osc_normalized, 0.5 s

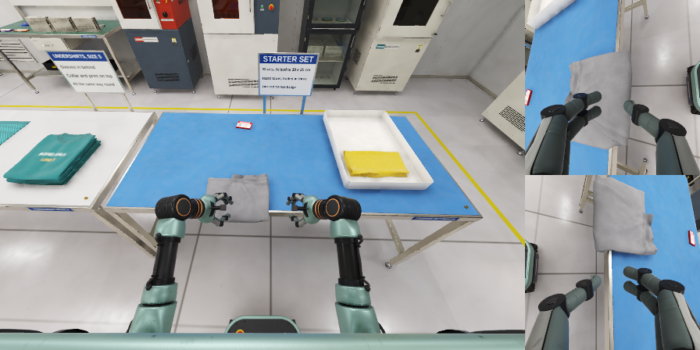R 500 -108 137, 45 44 -78, 87 0 50, 30, tips 0 -24 145, 12 23 146, -12 23 146. L 501 132 137, 44 -45 -78, -87 1 -50, 30, tips 0 24 146, 12 -23 147, -12 -23 147. Base. Head 0 50. Camera 129 2 781, 64 0 -77, 0 -100 0

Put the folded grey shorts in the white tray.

[0.001, 0.002, 0.000, 0.000, 0.000, 0.000, 0.52, 0.000, 0.000, 0.000, 0.000, 0.000, 0.000, 0.000, 0.000, 0.000, 0.001, 0.002, -0.001, 0.000, 0.000, 0.000, 0.51, 0.000, 0.000, 0.000, 0.000, 0.000, 0.000, 0.000, 0.000, 0.000, -0.224, 0.488, 0.001, 0.000, 0.000]
